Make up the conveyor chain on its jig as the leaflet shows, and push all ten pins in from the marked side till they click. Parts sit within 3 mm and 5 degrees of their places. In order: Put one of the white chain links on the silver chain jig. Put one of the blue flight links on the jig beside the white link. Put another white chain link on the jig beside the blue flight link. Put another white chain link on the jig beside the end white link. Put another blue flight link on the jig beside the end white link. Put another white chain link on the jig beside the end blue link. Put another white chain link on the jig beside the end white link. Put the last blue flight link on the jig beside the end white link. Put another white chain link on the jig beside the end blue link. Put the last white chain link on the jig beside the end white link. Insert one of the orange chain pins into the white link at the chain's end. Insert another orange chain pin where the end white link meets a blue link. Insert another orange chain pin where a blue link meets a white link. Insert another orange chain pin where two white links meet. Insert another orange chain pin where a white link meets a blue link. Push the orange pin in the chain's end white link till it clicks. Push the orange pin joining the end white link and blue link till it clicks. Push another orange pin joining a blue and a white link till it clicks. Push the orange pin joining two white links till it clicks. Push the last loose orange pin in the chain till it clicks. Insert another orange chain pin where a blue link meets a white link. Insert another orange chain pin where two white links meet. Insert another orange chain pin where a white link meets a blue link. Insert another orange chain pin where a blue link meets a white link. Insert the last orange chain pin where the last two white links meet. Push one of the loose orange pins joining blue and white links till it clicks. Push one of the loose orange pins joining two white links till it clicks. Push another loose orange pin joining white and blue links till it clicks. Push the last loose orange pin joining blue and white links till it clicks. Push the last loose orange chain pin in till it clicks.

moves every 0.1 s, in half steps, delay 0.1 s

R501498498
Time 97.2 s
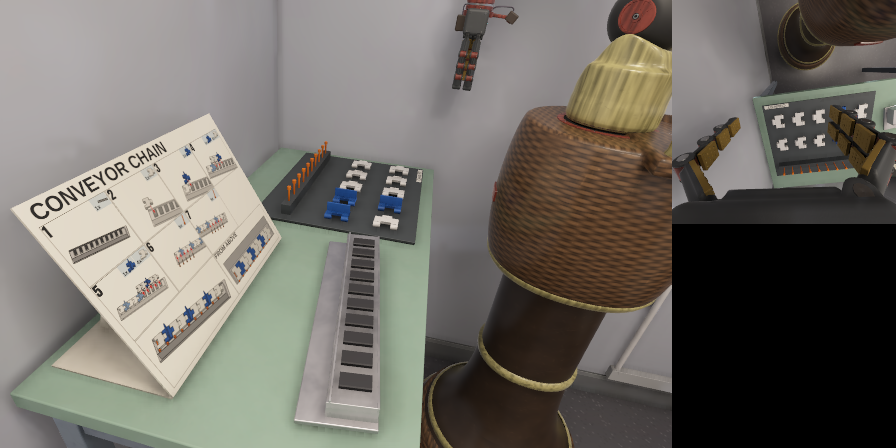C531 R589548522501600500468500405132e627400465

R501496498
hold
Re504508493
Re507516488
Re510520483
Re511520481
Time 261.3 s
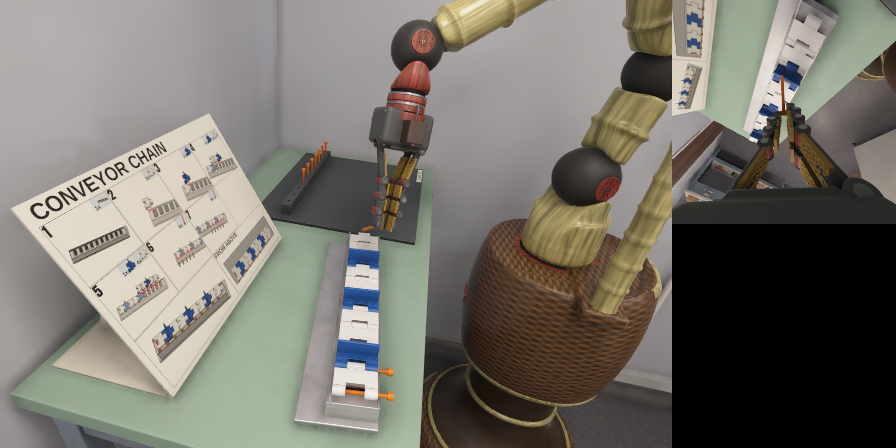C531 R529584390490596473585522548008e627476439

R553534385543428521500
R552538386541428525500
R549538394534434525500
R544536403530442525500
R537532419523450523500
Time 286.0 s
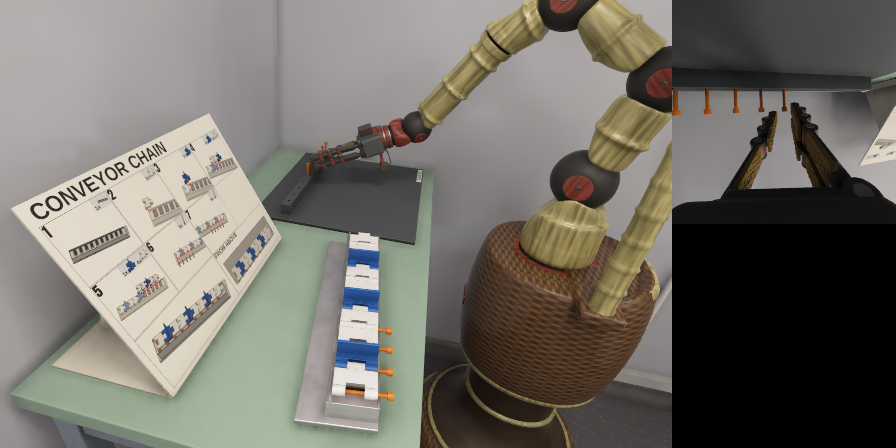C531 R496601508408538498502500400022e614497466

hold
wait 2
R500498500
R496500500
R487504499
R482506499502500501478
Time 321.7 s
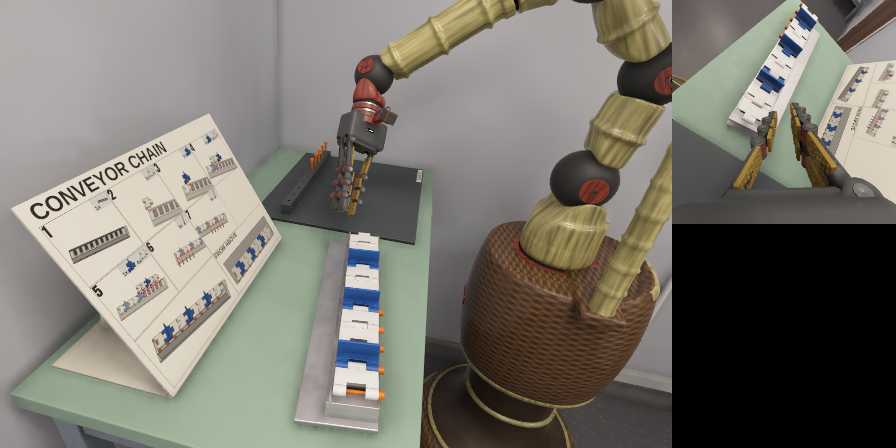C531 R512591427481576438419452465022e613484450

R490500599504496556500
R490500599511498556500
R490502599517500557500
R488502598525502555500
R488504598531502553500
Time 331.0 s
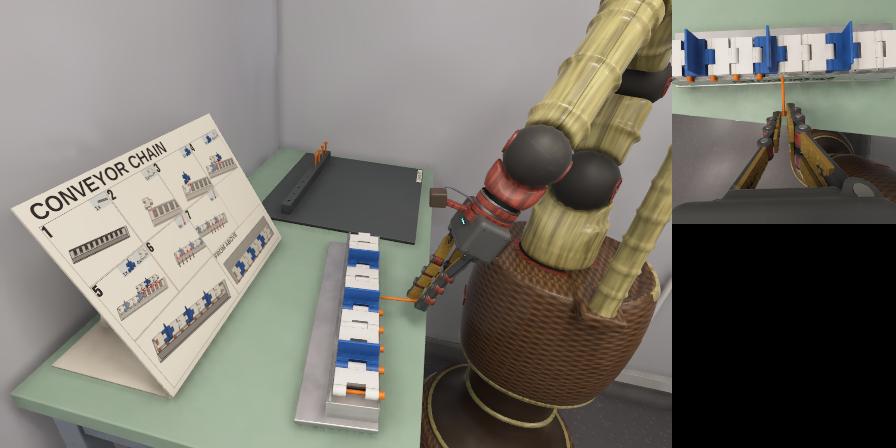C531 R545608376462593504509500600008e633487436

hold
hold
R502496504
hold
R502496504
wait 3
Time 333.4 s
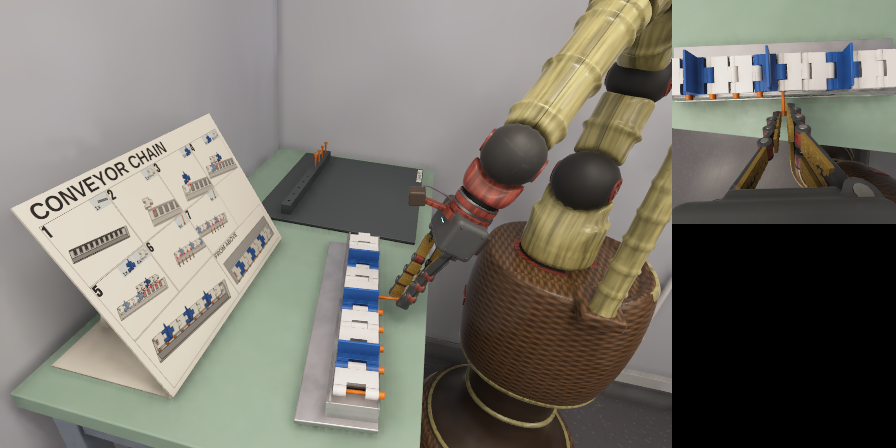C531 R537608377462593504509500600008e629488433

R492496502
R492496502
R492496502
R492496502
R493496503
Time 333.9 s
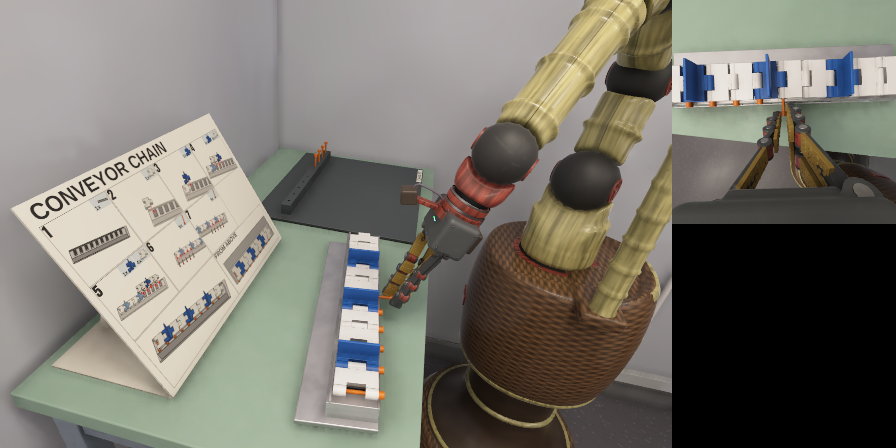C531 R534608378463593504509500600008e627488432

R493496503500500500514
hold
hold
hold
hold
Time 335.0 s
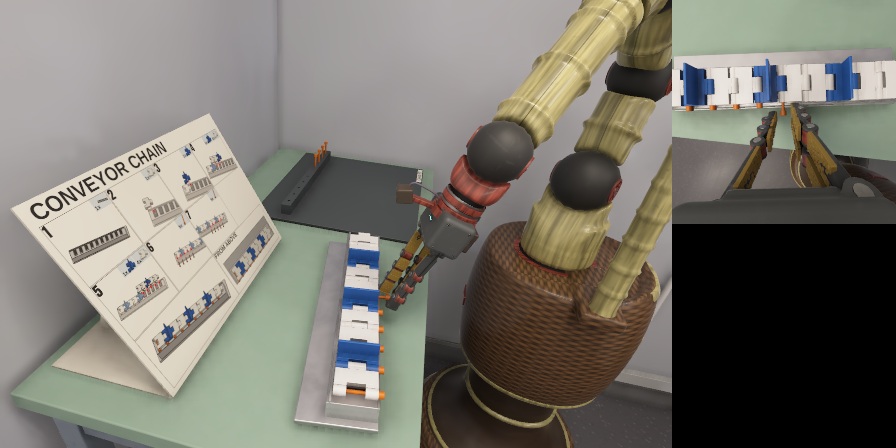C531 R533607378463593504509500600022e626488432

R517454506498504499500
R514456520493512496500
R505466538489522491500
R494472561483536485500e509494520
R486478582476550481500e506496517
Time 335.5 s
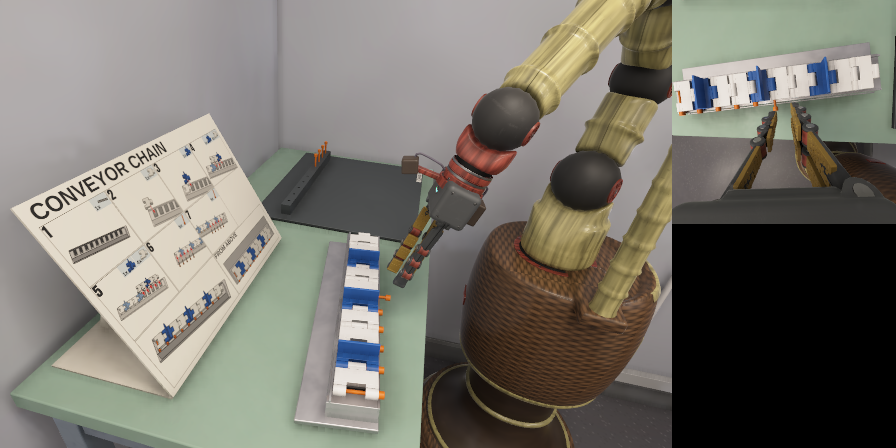C531 R535598383467594502520505598023e632485437

R481478603468562479500e509496520
R478474618461572479500
R476476626457578482500
R476478630456580483500
R475480627454580487500
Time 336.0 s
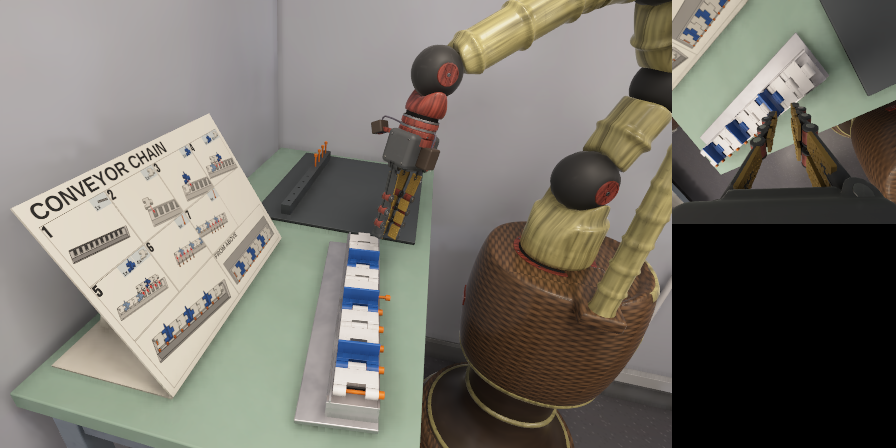C531 R529593411481597484574525563023e635483443

R473482626454580491500
R473486626454580496500
R475488627454580498500
R474490629455578501500
R471494630456576507500
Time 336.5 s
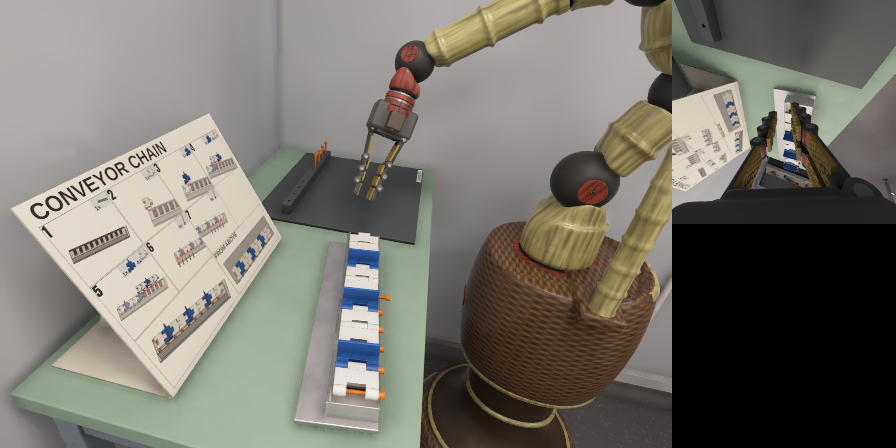C531 R522589444467586461594531487023e635484445

R471498630459574510500
R471502630461572511500
R473506631463570515500
R473510631466568517500
R473512631470566519500
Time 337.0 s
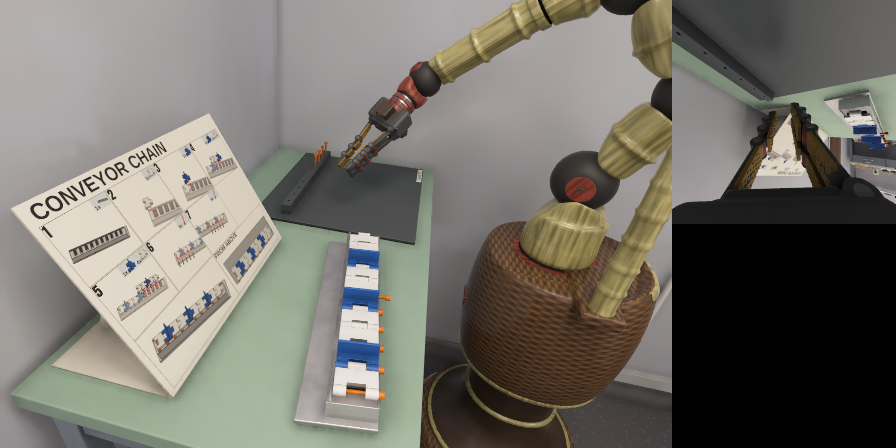C531 R514590478434565464562521424023e631488451

R471514630472562520500
R473520623476558521500
R475520616481554519500
R479516602486546515500
R483514587489538514500
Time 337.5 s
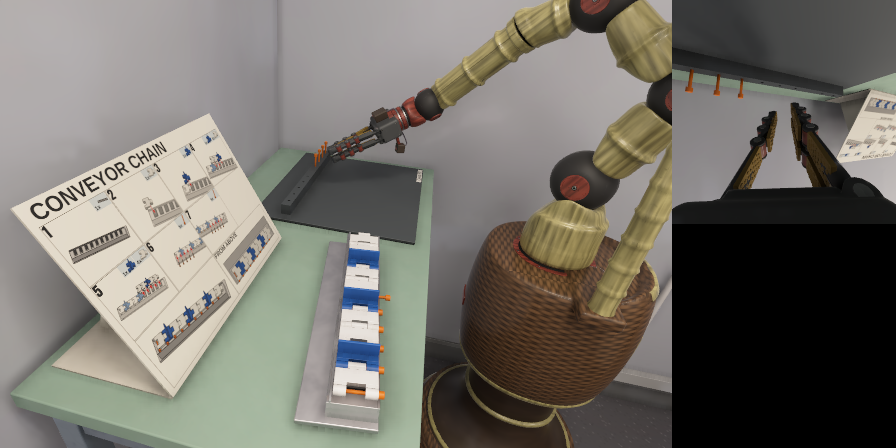C531 R507594511412546490514506401023e626496459

R485514568493530512500
R488514551495524509500
R484514535499518506500
R482518522500512504500
R484518507
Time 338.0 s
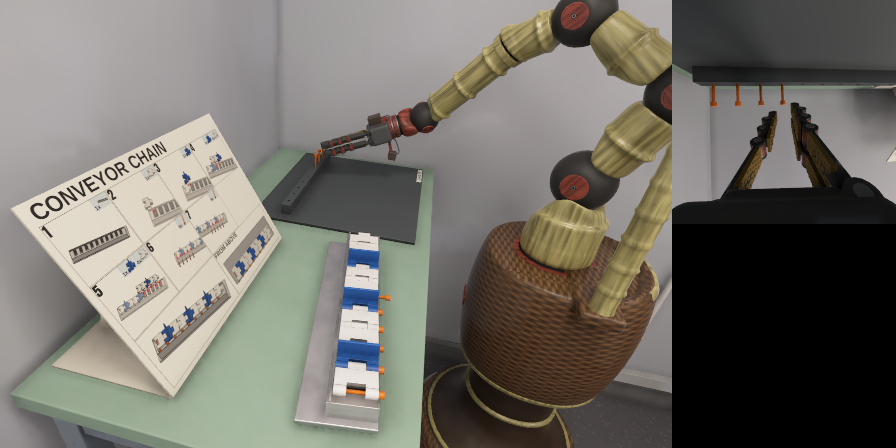C531 R503598527408538508491500400023e622503464

R488512497
R494504494
hold
hold
hold
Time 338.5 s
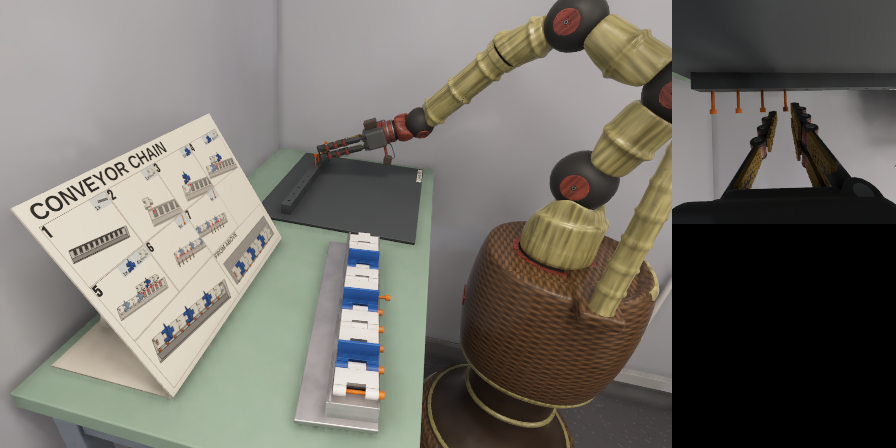C531 R501601527408538509490500400023e620506465

hold
hold
hold
R500496496
hold
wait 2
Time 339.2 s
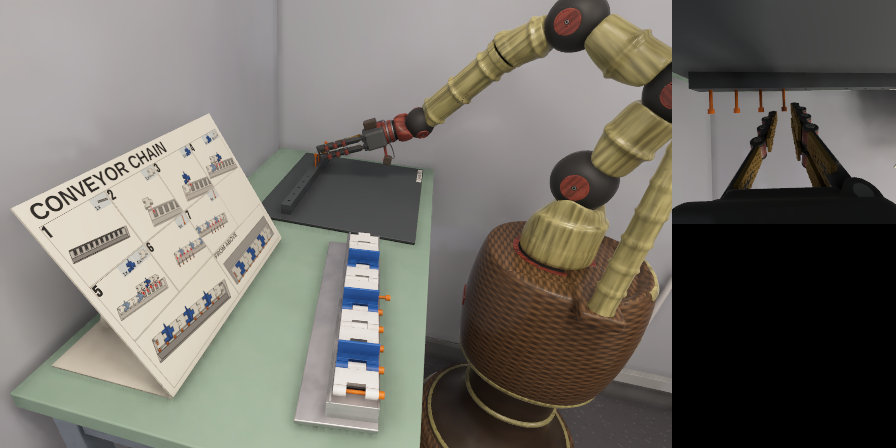C531 R501601527408538509490500400023e620506465

R498500499
R493502500
R486504501
R483504501500500500478
R484502500
R488502500
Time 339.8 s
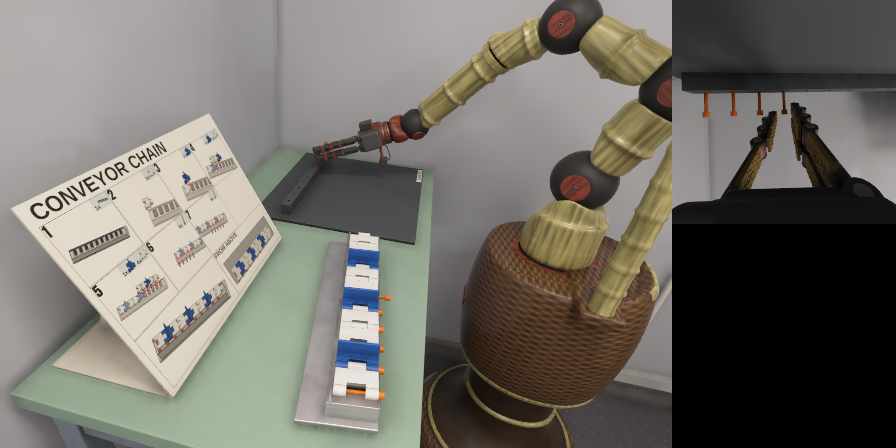C531 R498602527408538509490500400023e618507466

hold
hold
hold
hold
hold
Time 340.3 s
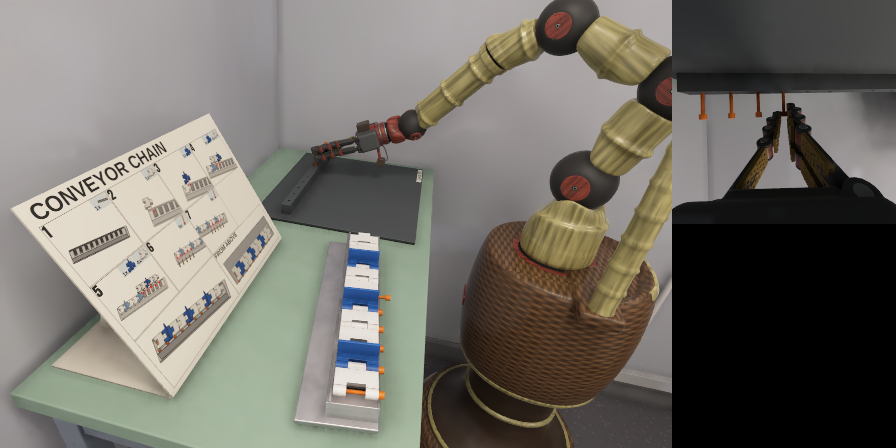C531 R496603527408538509490500400009e617507467

hold
hold
R503488499
R503478499
R503462499
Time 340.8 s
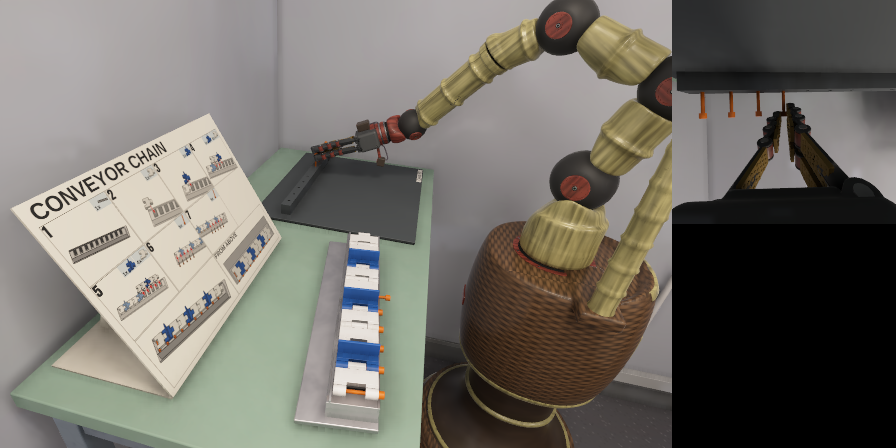C531 R496602527408538509490500400008e617507467

R502454497
R505454491501498498500
R508464484502494497500
R513472466503486495500
R520480447506478490500
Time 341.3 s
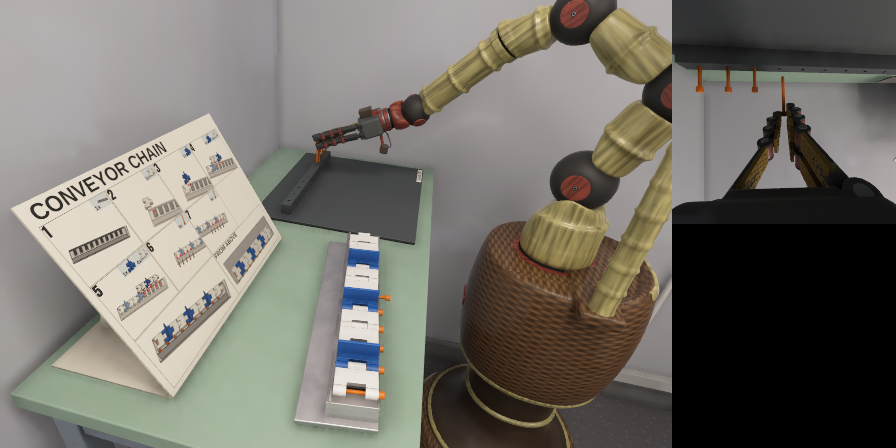C531 R497592525408539507493501400008e621502463

R530478422511470486500
R535476402515462483500
R543474386520454479500
R548476377522446476500
R549478371526442476500
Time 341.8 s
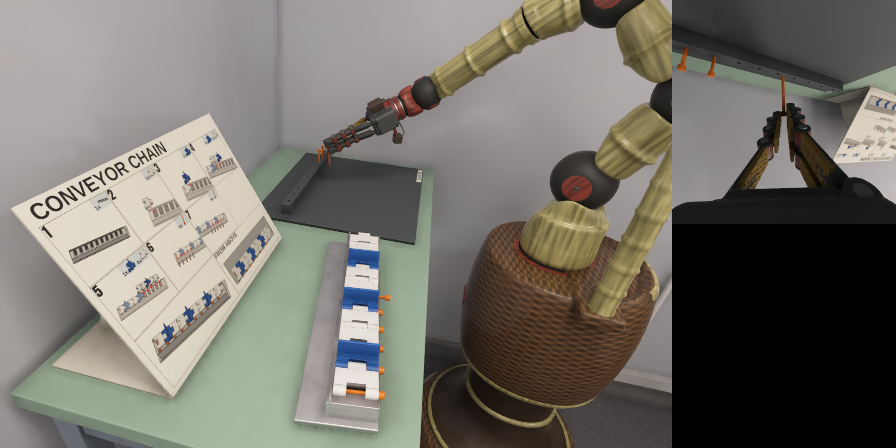C531 R506587502416553487524514404008e628494455

R549484371528440477500
R551486372532438477500
R552488375534436478500
R552492375537432480500
R552498375539430481500
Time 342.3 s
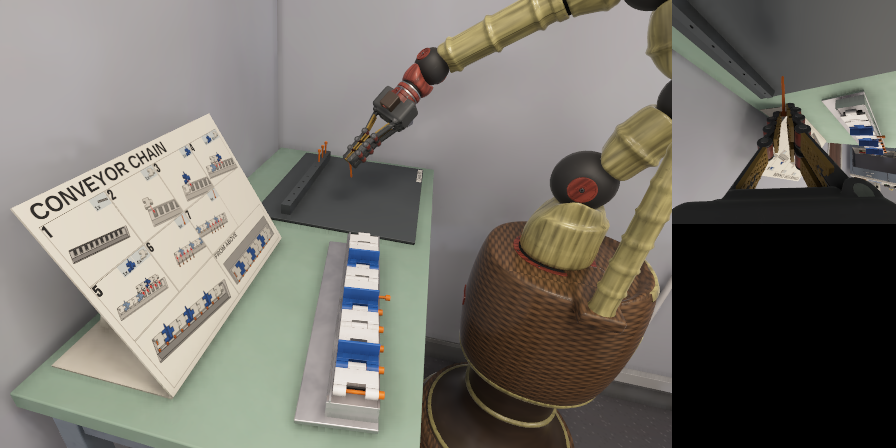C531 R518584470441574467571528436008e638485446

R552502375541428485500
R553506376544424489500
R555510377546420493500
R552514378547420496500
R550518381547418500500
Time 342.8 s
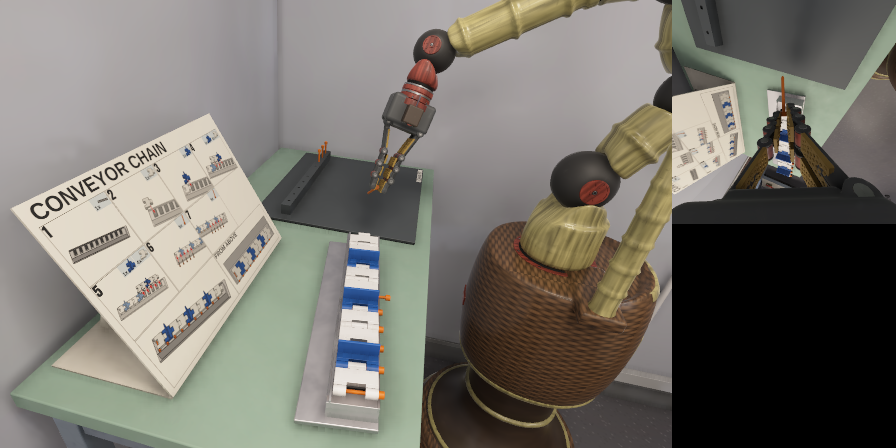C531 R531586438471592474595532505008e646482443

R548524384545418503500
R547526386543418507500
R546526385540418510500
R542528390538420514500
R541530396534426513500
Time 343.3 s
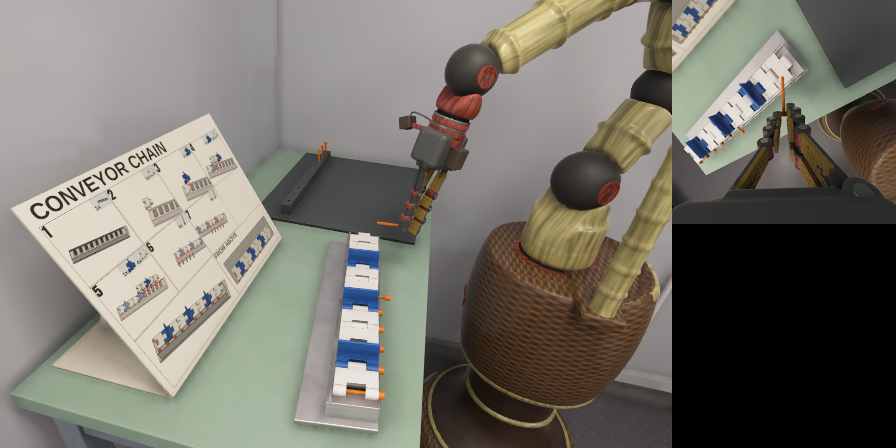C531 R542593408476597496562518576008e647482446

R535528411527436514500
R531524425522446513500
R522526443516458512500
R511532458511468509500
R499536474506478506500
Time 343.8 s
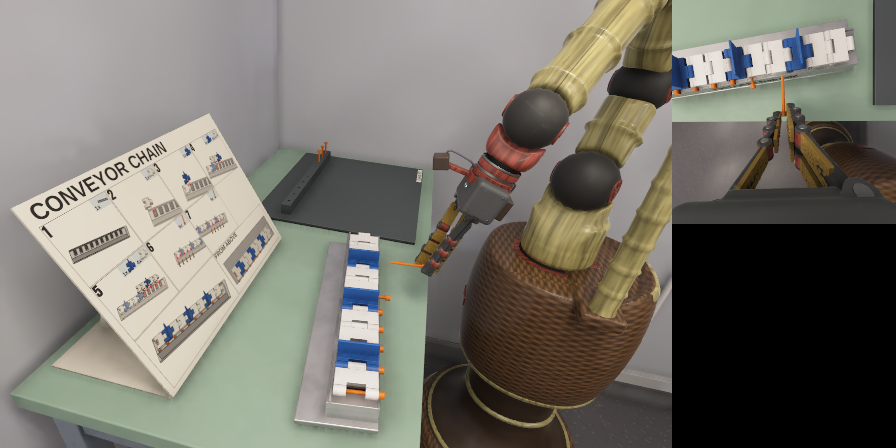C531 R549600388465593504518502598008e642483445

R492536486502488504500
R493526496501494503500
R497516501
R499504502
hold
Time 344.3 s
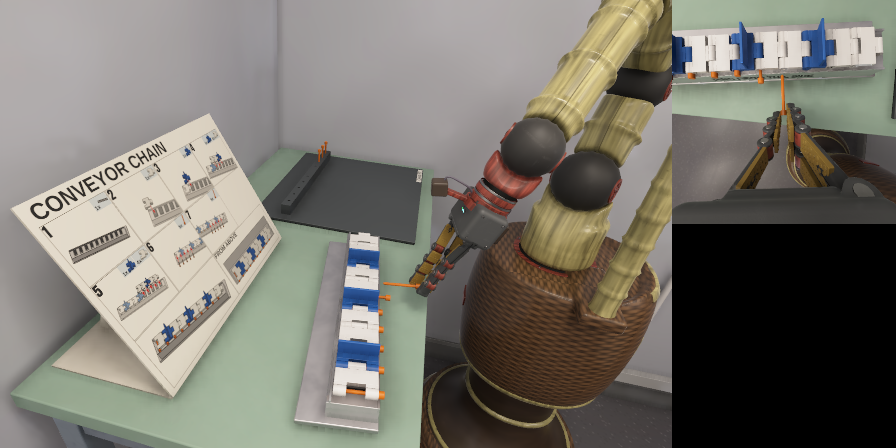C531 R547608385462592503509500600008e637485441

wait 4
R502496504
hold
hold
hold
R499498502
R498498503
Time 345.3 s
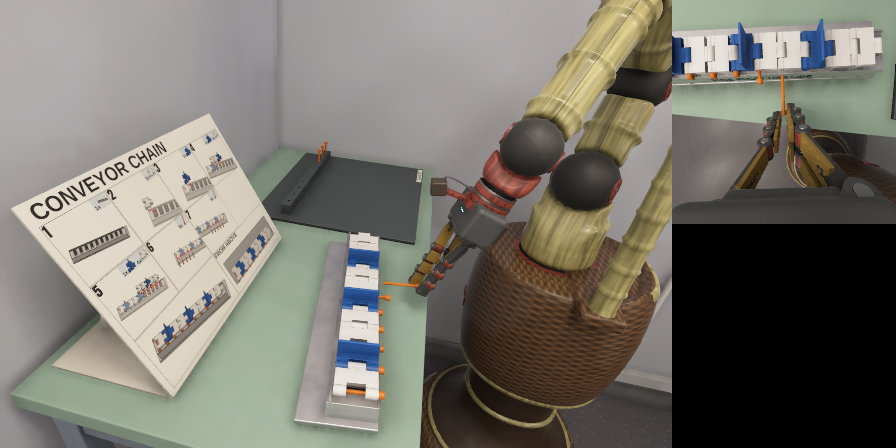C531 R547608386462592503510500600008e637485441

R498498503501500498500
R499496502
hold
hold
hold
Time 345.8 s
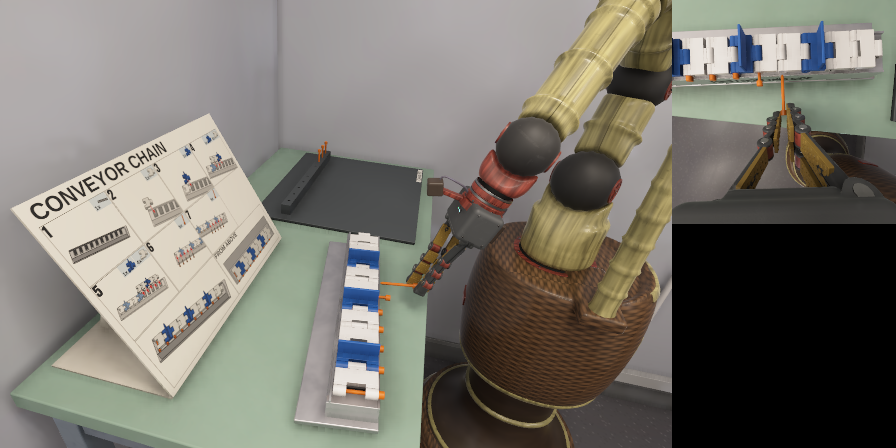C531 R546608386463593504509500600008e636485440

R501498503
R499498502499500502500
R496498502
R495496501
R492496502
R492496502
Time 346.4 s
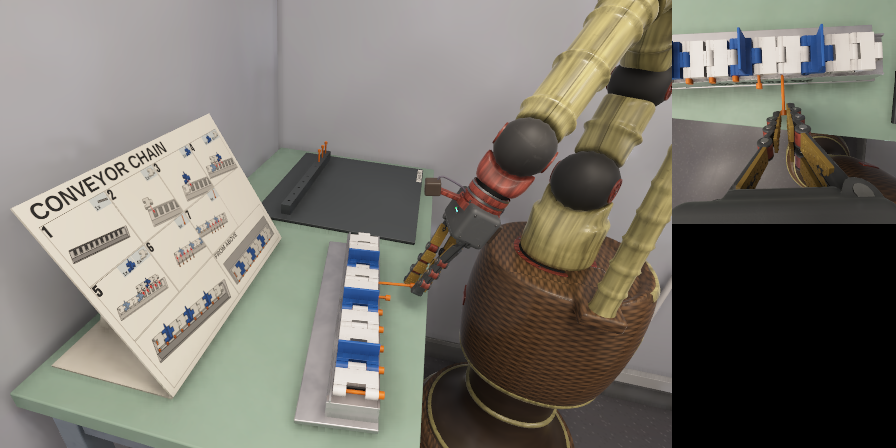C531 R544608386462593504510500600008e636485440

R492498502
R490496501
R490496501
R490496501
R491498504
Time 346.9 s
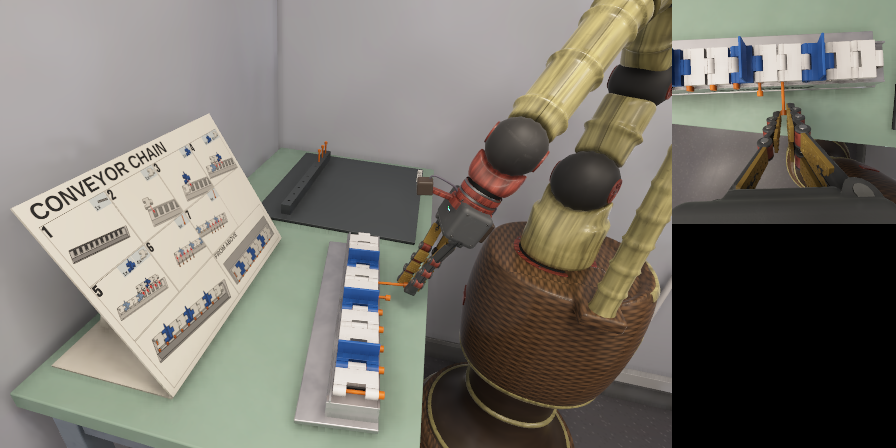C531 R541608386462593504509500600008e634485439

R491498504
R491496504
R490496501
R490496501
R490498501
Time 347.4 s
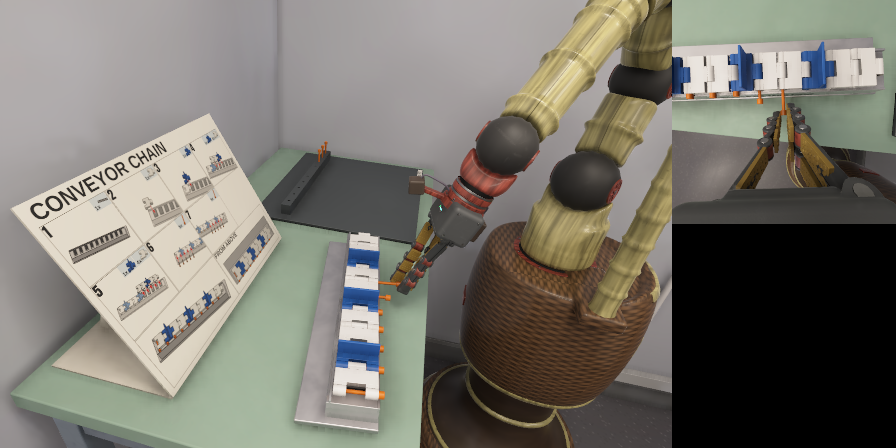C531 R538608387462593504509500600008e632485438

R492496502
R493496503
R493496503
R492498502
R492496502
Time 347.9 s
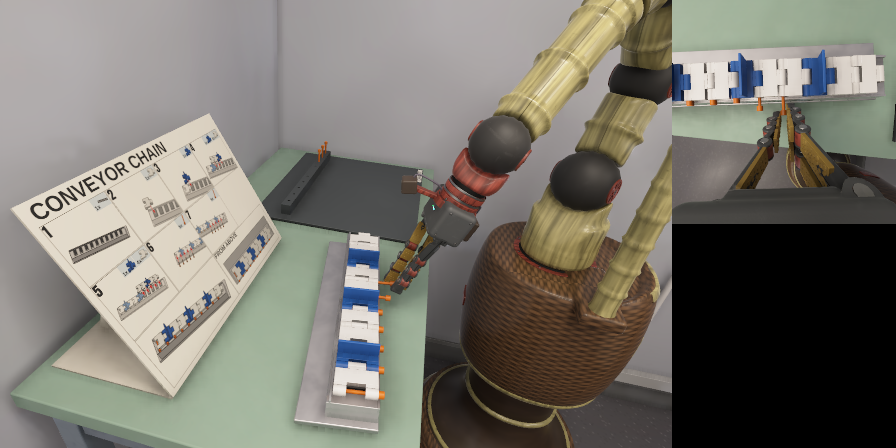C531 R536608387462593504509500600008e631485437

R493496503
R496496502500502500514
hold
hold
R502496501
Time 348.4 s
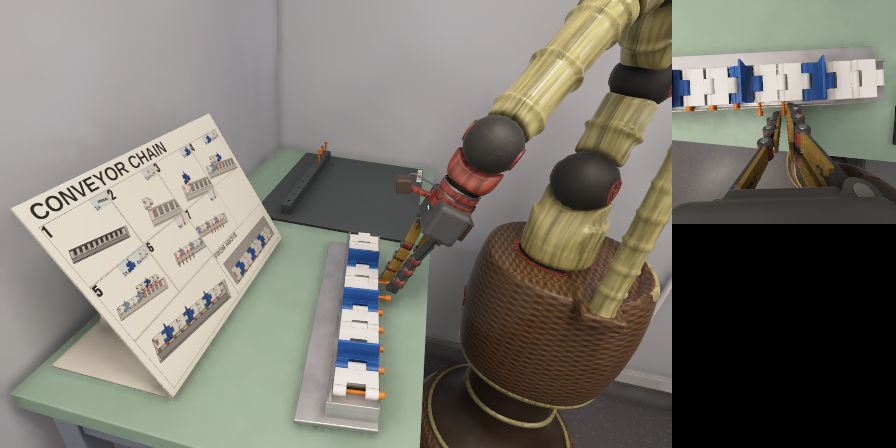C531 R534608387463593504510500599008e629485436

hold
hold
hold
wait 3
R504490500
R509480501
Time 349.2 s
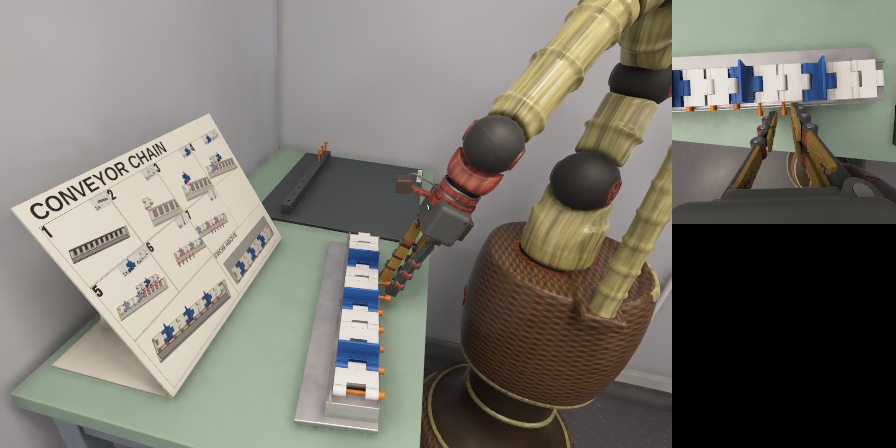C531 R534608387463593504510500599022e629485436

R515466502
R516456508498502499500
R513456522495512497500
R505466538489524491500
R495478562482538487500
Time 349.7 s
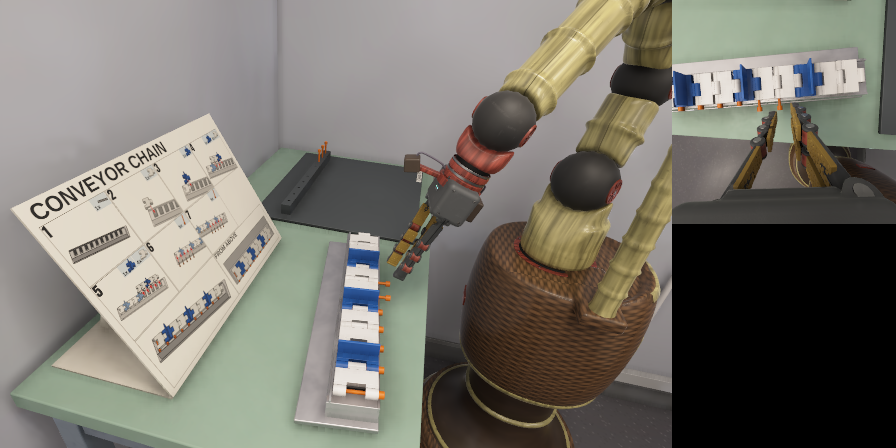C531 R537600390464593503516502599022e635483439

R486482582474552485500
R482482604466566482500e511500513
R481480617462576482500
R479482625458580484500
R476482626454582487500
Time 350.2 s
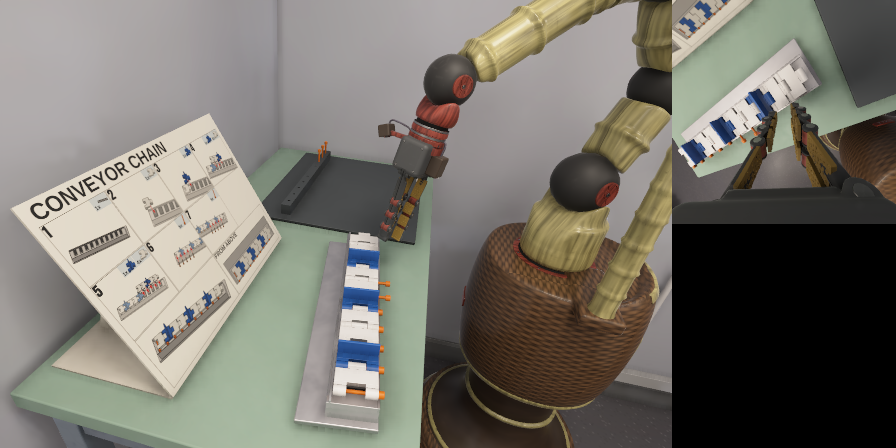C531 R532596414478597491565522572022e638482443

R475486627454584491500
R475486627455584494500
R475490627454582498500
R474492629453580500500
R473496631455578506500
